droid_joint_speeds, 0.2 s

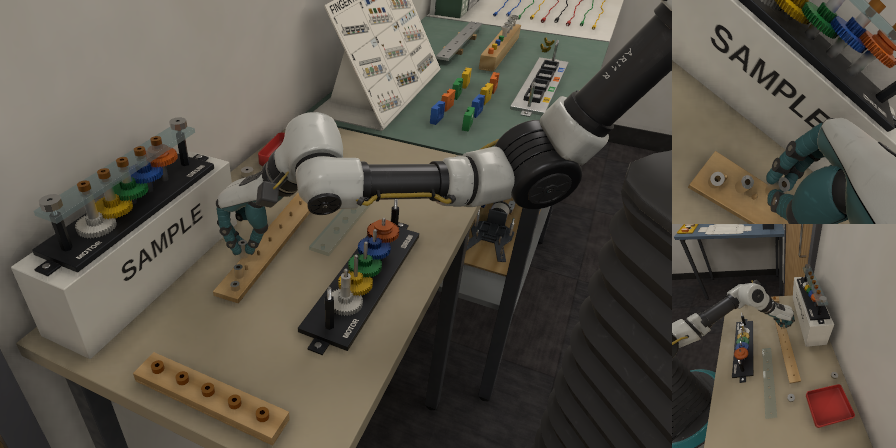R joints 19 16 78 -7 -63 39, 544 -413 52, 7 -1 -100, 79 -61 6, 3, tips 15 36 124, 25 53 125, 6 56 125, -10 41 57, -21 41 52. Torso joints 407. Base. Camera 605 302 608, -23 -77 -59, -96 28 0

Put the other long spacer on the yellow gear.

[0.03, 0.07, 0.28, 0.12, -0.29, -0.10, 1.00, 0.000, 0.000, 0.000, 0.000, 0.000, 0.000, 0.000, 0.000, 0.000, -0.004, 0.007, -0.005, 0.000, 0.000, 0.000, 0.000, 0.000, 0.000, 0.00]
